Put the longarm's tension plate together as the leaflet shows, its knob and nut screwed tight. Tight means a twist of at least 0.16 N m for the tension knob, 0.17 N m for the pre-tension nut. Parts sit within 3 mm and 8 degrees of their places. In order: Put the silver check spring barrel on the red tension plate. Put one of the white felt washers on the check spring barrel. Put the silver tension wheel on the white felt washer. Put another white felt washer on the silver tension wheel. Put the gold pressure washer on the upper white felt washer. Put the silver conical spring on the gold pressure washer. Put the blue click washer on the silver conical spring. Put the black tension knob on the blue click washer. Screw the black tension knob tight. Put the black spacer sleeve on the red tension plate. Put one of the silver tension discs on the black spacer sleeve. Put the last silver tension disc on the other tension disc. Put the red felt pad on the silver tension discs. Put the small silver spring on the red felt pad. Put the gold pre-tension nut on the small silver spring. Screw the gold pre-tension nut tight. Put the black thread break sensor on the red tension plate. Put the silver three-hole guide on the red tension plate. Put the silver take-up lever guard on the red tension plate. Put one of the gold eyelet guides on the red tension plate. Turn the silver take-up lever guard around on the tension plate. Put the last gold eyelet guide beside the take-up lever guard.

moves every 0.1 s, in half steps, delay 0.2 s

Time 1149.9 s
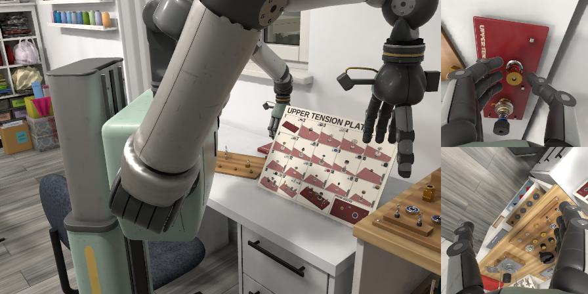C522 R570565408500600500512500599126t500425645i523574647m500574647r477574647e506500368 L560642645500600500565500576036t500528645i523474646m500474647r477474647e518536580

L498498498500396500500
L498496498500398500500
L498496498500398500500
L498498496500398500500
L496498496500398500500
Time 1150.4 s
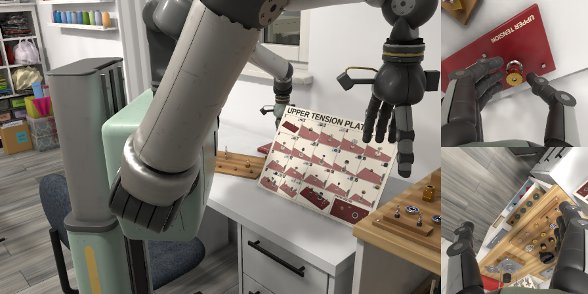C522 R570565408500600500512500599126t500425645i523574647m500574647r477574647e506499368 L560642645500600500473500596036t500528645i523474646m500474647r477474647e514539584

L496498498500398500500
L498498498500396500500
L498498498500396500500
L498496496500398500500
L498496496500396500500
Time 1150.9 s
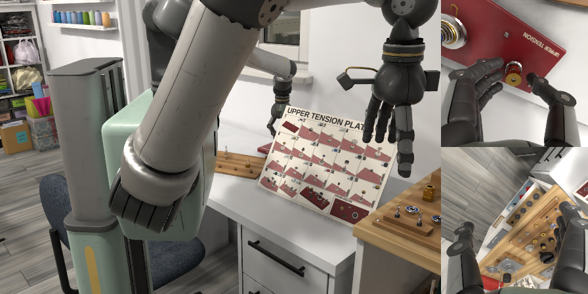C522 R570565408500600500512500599126t500425645i523574647m500574647r477574647e506499368 L560642645500600500405500531036t500528645i523474646m500474647r477474647e510546588

L498496496500398500500
L498498496500398500500
L498498498500398500500
L498498498500400500500e510506498
L498496498500410500500e508500498
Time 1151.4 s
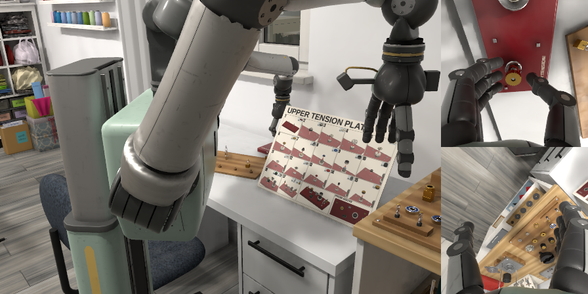C522 R570565408500600500512500599126t500425645i523574647m500574647r477574647e506499368 L560641645500600500421500439036t500528645i523474646m500474647r477474647e509552590

L498496496500424500500
L498498496500444500500
L496498498500462500500
L498496498500480498500
L498498498
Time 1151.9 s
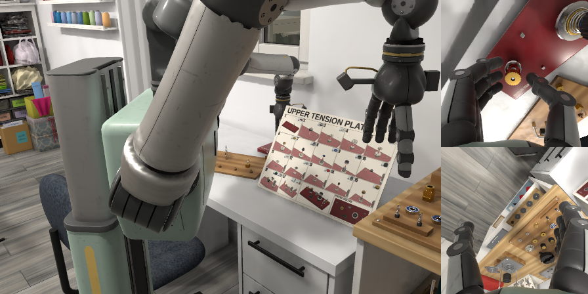C522 R570565408500600500512500599126t500425645i523574647m500574647r477574647e506499368 L560642645500600500485500401036t500528645i523474646m500474647r477474647e510554591

L498498498500500500500
hold
hold
L498494496t500498500i500501500m500502500r500502500
Lt500494500i500505500m500505500r500505500
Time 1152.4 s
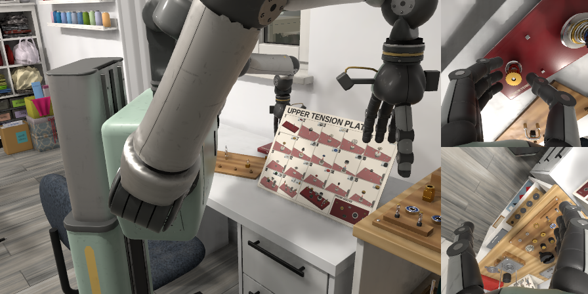C522 R570565408500600500512500599126t500425645i523574647m500574647r477574647e506499368 L560642645500600500494500400036t500528645i523474646m500474647r477474647e511555591

Lm500505500
L496496498500502500500t500495500i500505500m500505500r500505500
L496496498500510500500t500495500i500505500m500505500r500505500
L496496496500522500500t500495500i500505500m500505500r500505500
L496496496500538500500t500498499i500500499m500501499r500500499
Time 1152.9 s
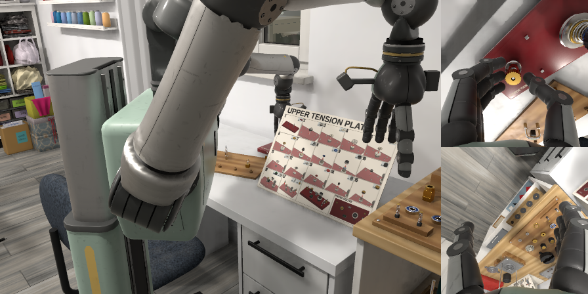C522 R570565408500600500512500599126t500425645i523574647m500574647r477574647e506499368 L560641645500600500493500400026t500522645i523479646m500479647r477479647e511554591

L496496496500552500500t500495498i500501499m500504498r500501499
L498498496500568498500t500491496i500503499m500507498r500503499
L496498498500580498500t500490496i500504499m500508498r500504499
L496496498500586500500t500494498i500503500m500507498
L496496500502588500500t500493498m500508498
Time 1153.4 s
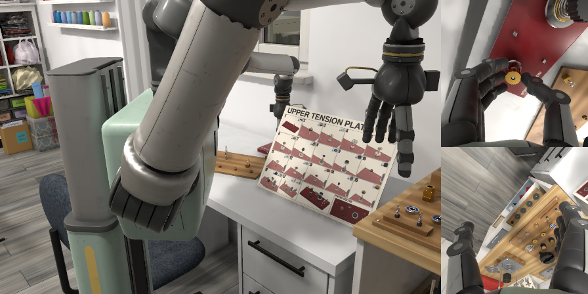C522 R570565408500600500512500599126t500425645i523574647m500574647r477574647e506499368 L560641645500600499454499411021t500518644i523483646m500479647r477483646e510552590

L496498498502588500500t500492498i500501500m500509498r500502500
L498498498500588500500t500496499i500499500m500507498r500499500
L496498500500588500500t500495498r500499500
L498498502500590500500t500493498i500500499m500508498r500501500
L498498500500588500500t500495498i500499500m500507498r500500501e510476488
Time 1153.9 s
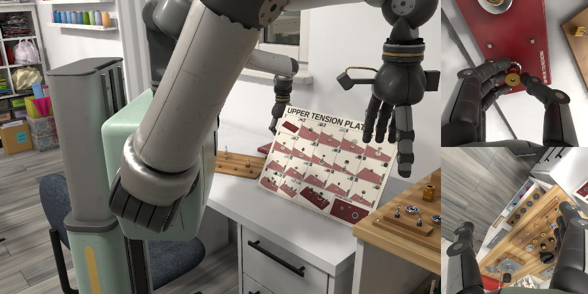C522 R570565408500600500512500599126t500425645i523574647m500574647r477574647e506499368 L560641644500600500404500473020t500517644i523486645m500480647r477486645e511548589

L498496500500588498500t500494498i500501500e510476486
L500496498500590498500t500493497r500500499
L500498498500590500500r500501499
L500496500502588500500t500491497i500502499m500509497r500502499
L502496500502588498500t500490497r500502500
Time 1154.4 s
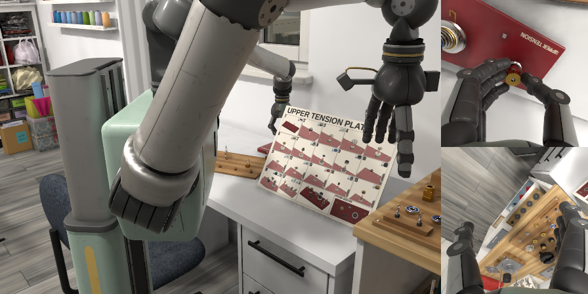C522 R570565408500600500512500599126t500425645i523574647m500574647r477574647e506500368 L559641645500600500416500554020t500518644i523485645m500480647r477486646e512542586

L502498498500588498500t500489496i500502499m500510497
L502498498500590500500i500502500r500502500
L504498498500590500500
L508496498500588498500
L506496496500588498500t500491497i500500501m500508498r500499500
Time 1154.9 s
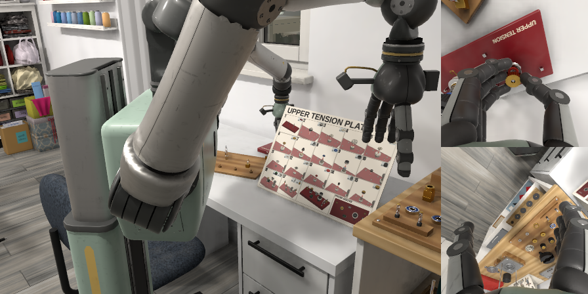C522 R570565408500600500512500599126t500425645i523574647m500574647r477574647e506500368 L558641645499600500483500599018t500517644i523488644m500481647r477488645e515538582

L504496494500588498500t500492497i500499500
L502498492500590500500t500493497i500498500
L500498494500590500500t500493498m500508498r500498501
L500498494498588500500i500498501m500506498
L498498496500588500500t500490497i500500501m500507498r500499500
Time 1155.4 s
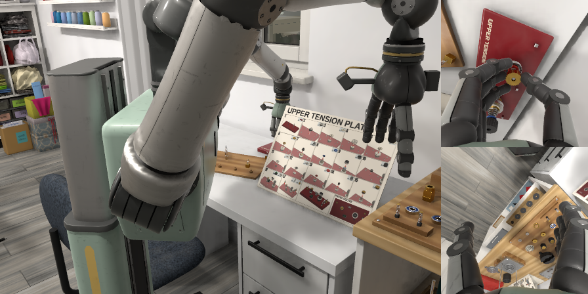C522 R570565408500600500512500599126t500425645i523574647m500574647r477574647e506500368 L560641646500600501562500579020t500518645i523488645m500481647r477488645e519536579

L498498496500588498500r500501499
L496500496500588498500t500491497i500501500
L496498498500588500500t500493497i500500499r500499500
L496498498500588500500t500494498i500499500m500506498
L498498500500588500500t500495498r500498501
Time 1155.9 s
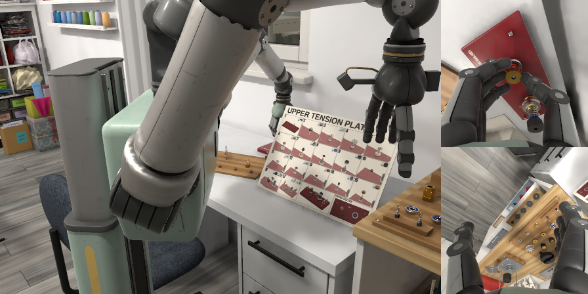C522 R570565408500600500512500599126t500425645i523574647m500574647r477574647e506500368 L560641645500600500600500507020t500518645i523487646m500480647r477488645e524536577

L498498500500588500500m500507498
L496498500500590498500i500499500
L496498500500588498500t500494498
L498498500500586500500t500493498r500501500
L498498498500584500500t500492498i500501500m500508498
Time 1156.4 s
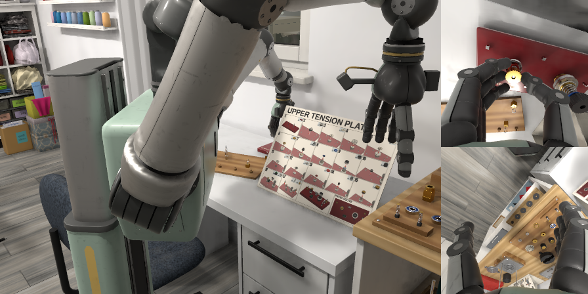C522 R570565408500600500512500599126t500425645i523574647m500574647r477574647e506500368 L560641645500600500572500430020t500518645i523486646m500480647r477486646e528538575

L498498498500574498500t500492497
L498500498500560498500t500494498e514522502
L496498498500544500500t500498499i500499500m500506498r500499500
L498498498500528500500t500499500i500498501r500498501
L500498498500514500500
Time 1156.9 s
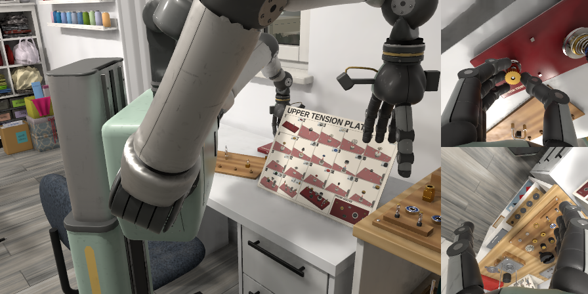C522 R570565408500600500512500599126t500425645i523574647m500574647r477574647e506499368 L560641645500600500508500400020t500517645i523486645m500480648r477487645e533543574

hold
Lt500497499
L500496498500500498500
Lt500496499
Lt500494498i500501499m500508498r500501499
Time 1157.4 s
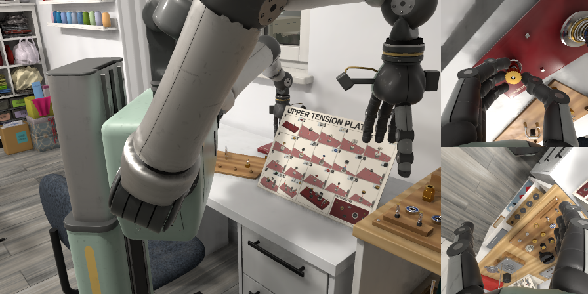C522 R570565408500600500512500599126t500425645i523574647m500574647r477574647e506499368 L560641645499600500494500400021t500519645i523485646m500480647r477485646e534544574

Lt500487495i500505498m500512496r500505498
Lt500479490i500509496m500516494r500509496
L500498498t500477488i500510496m500518493r500510496
Lt500478489m500519493
Lt500480491i500503499m500520493r500503499
Lt500482492
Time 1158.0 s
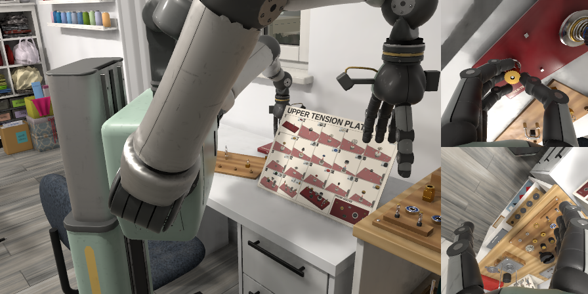C522 R570565408500600500512500599126t500425645i523574647m500574647r477574647e506499368 L560642645500600500494500400019t500515644i523492643m500479647r477493643e534544574

Li500499501r500499501
Lt500483493m500520493
L502496500500502500500t500484493i500498501m500519493r500499501
L502496500500510500500t500485494m500519494r500499501
L500496502500518500500t500486494m500518494r500498501
L500496500500524498500t500487494
L502498500500528498500t500487495i500498501m500517495
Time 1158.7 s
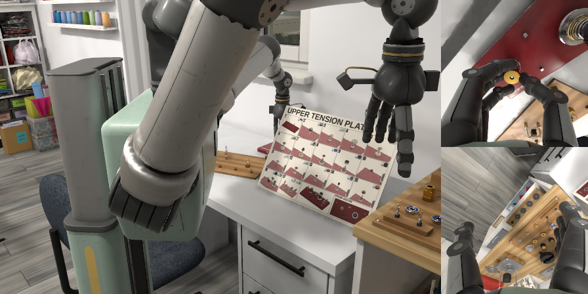C522 R570565408500600500512500599126t500425645i523574647m500574647r477574647e506499368 L560642645499600500491500400019t500515644i523494643m500479647r477495643e534544574

L502498500500532500500t500488495r500499500
L500496500500532500500m500516495r500499500
L500496500500532498500t500489495r500499500e498502502
L500498500500532498500e498500502
L498498500500528500500e500506502
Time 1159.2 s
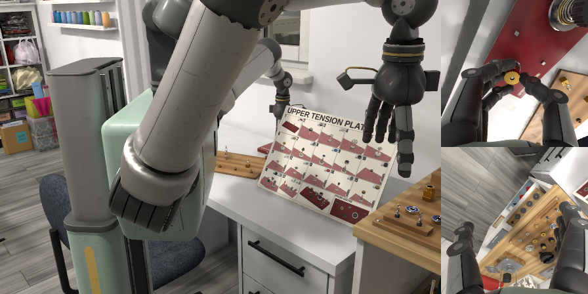C522 R570565408500600500512500599126t500425645i523574647m500574647r477574647e506499368 L560641645499600500465499406019t500515644i523492644m500479648r477493644e535546574

L498498500500522500500t500488495
L498498500500512500500
Lt500486494m500517494
hold
L496498500502500500500t500487495
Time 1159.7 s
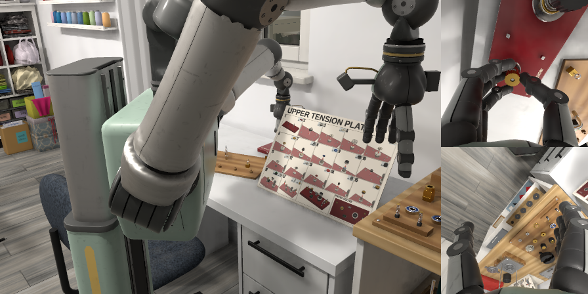C522 R570565408500600500512500599126t500425645i523574647m500574647r477574647e506499368 L560641644500600499445499416019t500516644i523492644m500479648r477492644e535546574

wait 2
Lt500490496m500512496
Lt500497499m500504499
Lt500501500m500499500
Li500499500r500499500
Lt500501500i500498500r500498500
L496498500i500498500m500499500r500498500
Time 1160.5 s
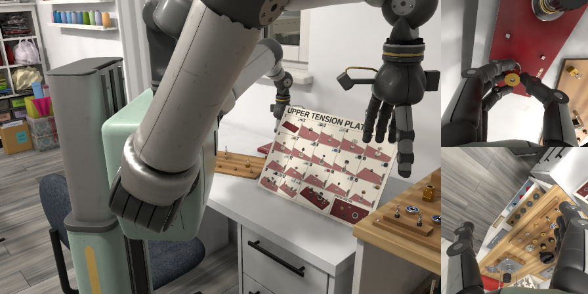C522 R570565408500600500512500599126t500425645i523574647m500574647r477574647e506499368 L560641644500600500445500417021t500517645i523492644m500478648r477492644e535546574

Lt500502499i500496500m500497499r500496500
Lt500507499i500490501m500494499r500490501
Lt500511500i500487502m500494499r500486502
Lt500508500i500488502m500497499r500488502
Lm500501500r500492502
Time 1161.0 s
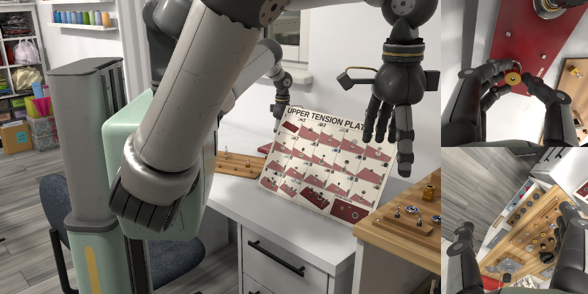C522 R570565408500600500512500599126t500425645i523574647m500574647r477574647e506499368 L560642645500600500445500416028t500520644i523487644m500475647r477487644e535546574

Lt500501500i500496501
hold
Lr500499500
Li500499500
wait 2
L498488498
L498478496
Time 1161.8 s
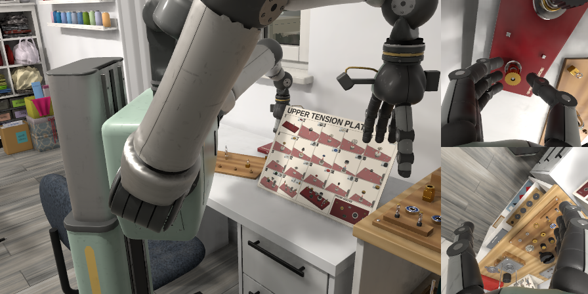C522 R570565408500600500512500599126t500425645i523574647m500574647r477574647e506499368 L560642645500600500445500416036t500528644i523474646m500474647r477475646e535546574

L498466496
L496458498
L484456497500498500500
L470460489500494500500
L445474482500488500500
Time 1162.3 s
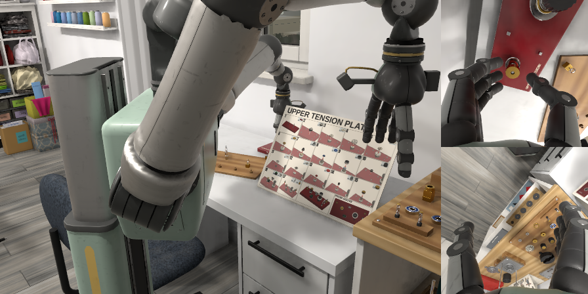C522 R570565408500600500512500599126t500425645i523574647m500574647r477574647e506499368 L560635645500600500445500417036t500528644i523474646m500474647r477474646e534543573

L427488476500482500500
L419496475498480500500
L415498477498480500500
L413498477500480500500
L413498477500480500500
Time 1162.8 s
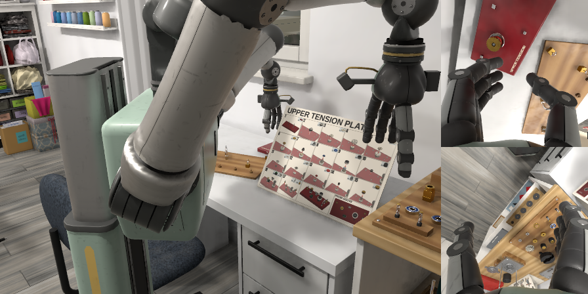C522 R570565408500600500512500599126t500425645i523574647m500574647r477574647e506499368 L545630640500600500456500410036t500528644i523474646m500474647r477474646e535534567

L413500475500480502500
L413502475500480502500
L413502477500480500500e496500502
L411500477500480500500
L411498475500480502500
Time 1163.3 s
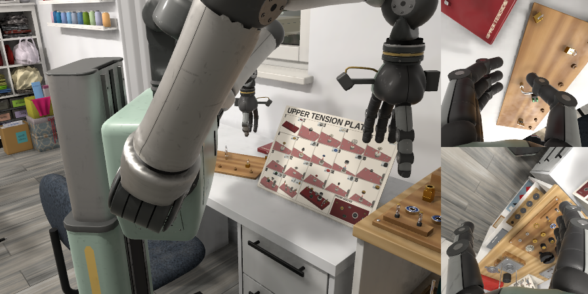C522 R570565408500600500512500599126t500425645i523574647m500574647r477574647e506499368 L522630634500600500474500404036t500528644i523474646m500474647r477474646e535530565

L411498475500482500500
L413506475498482500500
L419518479498484500500
L433534482500490502500
L449546486
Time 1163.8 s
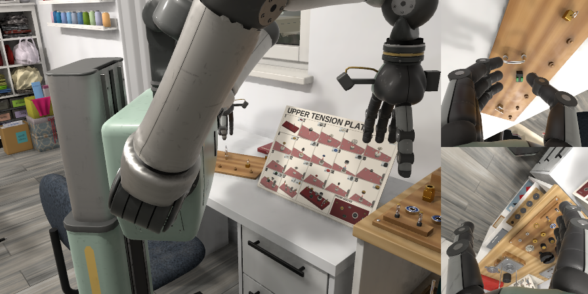C522 R570565408500600500512500599126t500425645i523574647m500574647r477574647e506499368 L498631628500600500491500400036t500528644i523474646m500474647r477474646e531529568

L468546491500500500500
L482540495e497526518
L492530496e502522512
L496520498
hold
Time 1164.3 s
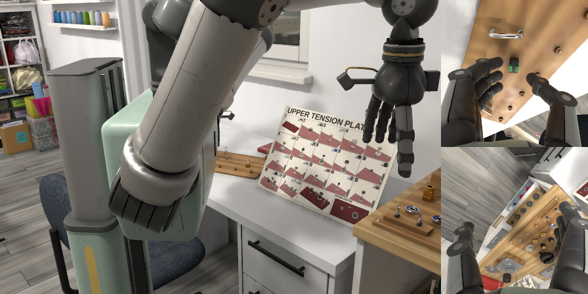C522 R570565408500600500512500599126t500425645i523574647m500574647r477574647e506500368 L486643626500600500496500400036t500528644i523474646m500474647r477474646e528535574

hold
hold
hold
hold
L500500500
hold
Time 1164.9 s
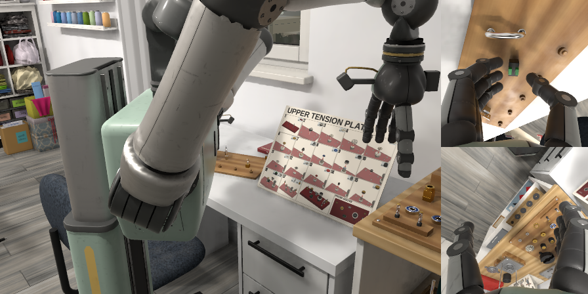C522 R570565408500600500512500599126t500425645i523574647m500574647r477574647e506499368 L486645625500600500496500400036t500528644i523474646m500474647r477474646e528537575

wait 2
L498500498
L498504498
L498512498
L498516498
L498518500500498500500
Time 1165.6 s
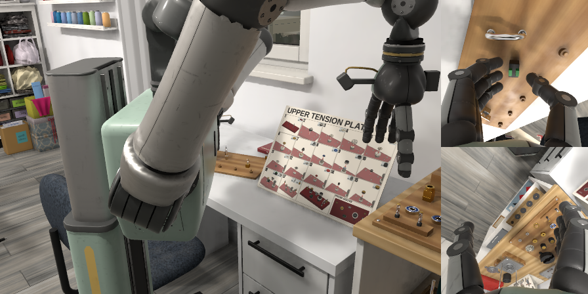C522 R570565408500600500512500599126t500425645i523574647m500574647r477574647e506499368 L486646626500600500496500400036t500528644i523474646m500474647r477474646e528537575

L498518500
L496512498
L498506498
L498502498
hold
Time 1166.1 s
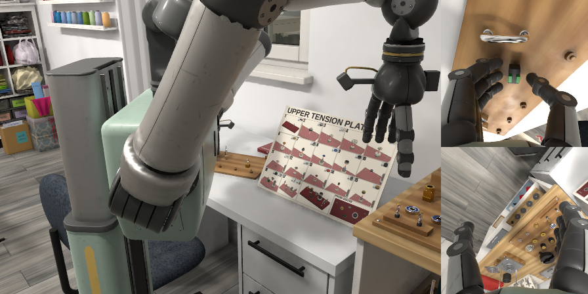C522 R570565408500600500512500599126t500425645i523574647m500574647r477574647e506499368 L486651626500600500497500400036t500528644i523474646m500474647r477474646e527539577

hold
Li500501500m500502500r500501500
Lt500496500i500505500m500506500r500505500
Lt500492500i500508500m500509500r500508500
Lt500489500i500510500m500511500r500511500
Lt500490500i500504500m500505500r500505500
Lt500496500i500504500m500505500r500505500
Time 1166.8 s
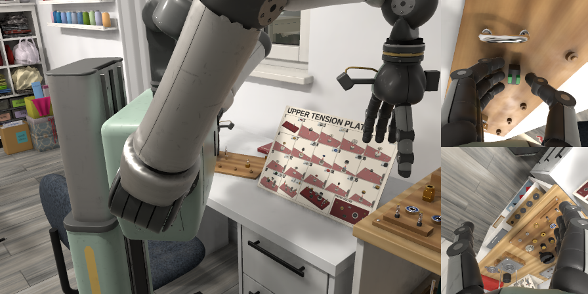C522 R570565408500600500512500599126t500425645i523574647m500574647r477574647e506499368 L486651626500600500496500400028t500525644i523478646m500479647r477478646e527540577

Li500504500r500503500
Lt500497498i500502499m500504498r500502499
Lt500491496i500504498m500506497r500504498
Lt500486495i500505498m500508497r500506498
Lt500488495
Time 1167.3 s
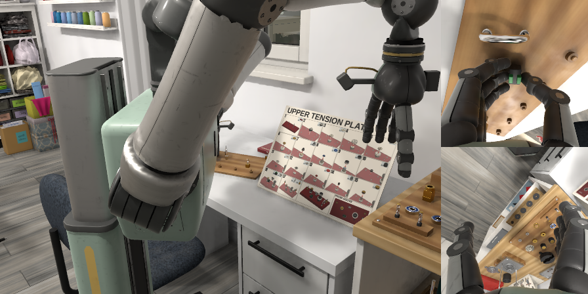C522 R570565408500600500512500599126t500425645i523574647m500574647r477574647e506499368 L486651626500600500496500400015t500518645i523486646m500485647r477486646e527540577

Lt500490496i500503499m500511496
Lt500491497i500503499m500514495r500502499
Lm500515495
hold
Li500501500r500501500
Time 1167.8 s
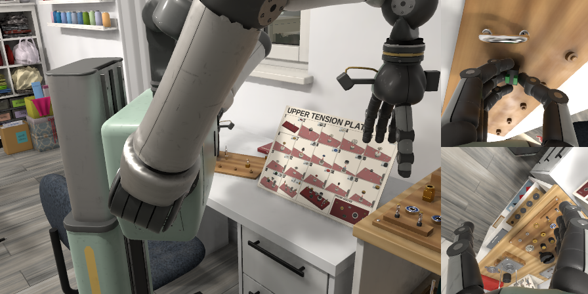C522 R570565408500600500512500599126t500425645i523574647m500574647r477574647e506499368 L486651626500600500496500400013t500513643i523490644m500483647r477492644e527540577

L498492500500496500500
L498484500500492500500
L498472500502488500500
L498460500502484502500
L500450500500478502500
